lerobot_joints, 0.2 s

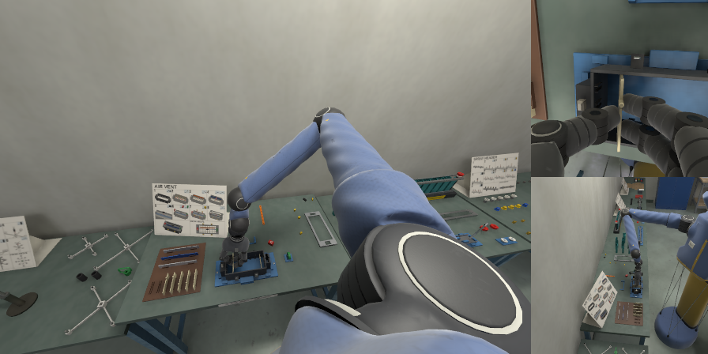R joints 93 51 -128 127 -48 -20 -81, 540 -225 83, 8 17 -98, -52 -83 -19, 0, tips 0 -9 175, 15 10 177, -15 10 177. Torso joints 903. Base. Camera 124 -64 878, 61 -52 -60, -65 -76 0
{"j1.pos": 93.1, "j2.pos": 50.8, "j3.pos": -128.0, "j4.pos": 127.5, "j5.pos": -47.8, "j6.pos": -20.2, "j7.pos": -81.2, "grip.pos": 0, "thumb_x.pos": 0.0, "thumb_y.pos": -9.2, "thumb_z.pos": 175.2, "index_x.pos": 15.2, "index_y.pos": 9.6, "index_z.pos": 177.2, "middle_x.pos": -15.2, "middle_y.pos": 9.9, "middle_z.pos": 177.4, "t1.pos": 902.9, "forward.pos": 0.0, "left.pos": 0.0, "turn_left.pos": 0.0}

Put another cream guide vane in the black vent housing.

{"j1.pos": 90.6, "j2.pos": 53.4, "j3.pos": -125.8, "j4.pos": 127.8, "j5.pos": -46.2, "j6.pos": -21.7, "j7.pos": -84.5, "grip.pos": 0, "thumb_x.pos": 0.0, "thumb_y.pos": 15.8, "thumb_z.pos": 161.2, "index_x.pos": 15.2, "index_y.pos": -12.1, "index_z.pos": 166.7, "middle_x.pos": -15.2, "middle_y.pos": -13.0, "middle_z.pos": 165.5, "t1.pos": 902.6, "forward.pos": 0.0, "left.pos": 0.0, "turn_left.pos": 0.0}
